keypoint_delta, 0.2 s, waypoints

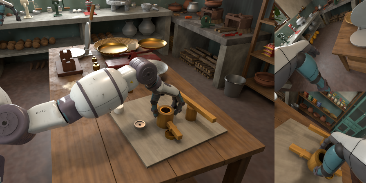R 119 540 727, 0 100 0, 94 0 35, 63, tips 21 16 153, 30 99 154, 6 100 154. L -907 343 1540, 0 100 0, -41 0 -91, 119, tips 21 14 152, 30 -130 154, 6 -130 154. Base. Camera 1397, 0 52 86, 100 0 0

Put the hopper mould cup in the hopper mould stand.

R500495500514499505486499495t502532494i499479497m501488498 L502500498504499503500499495t500496501i500504501m500504500 B500500500
